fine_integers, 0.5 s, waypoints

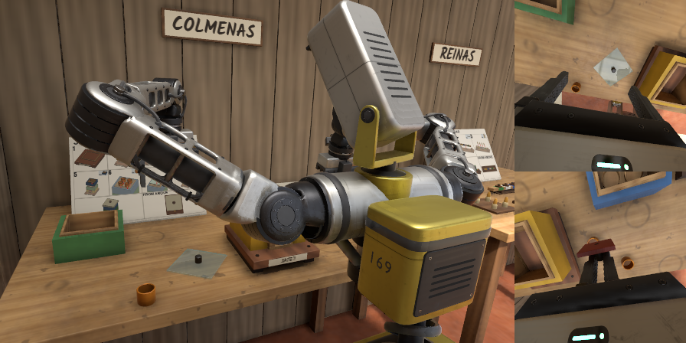R 346 -122 994, 17 0 -99, 0 -100 0, 12. L 380 340 1062, 0 0 -100, 0 -100 0, 110. Base. Camera -406 457 1292, 88 -40 -25, -40 -92 4
34618,-12182,99436,31272,-57,2693,1180,37960,34041,106216,-31404,-5,4,11000,0,0,0

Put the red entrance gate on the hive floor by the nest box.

25917,6624,101589,31267,-69,2663,0,37955,34056,106223,-31416,-3,-4,11000,6,11,3
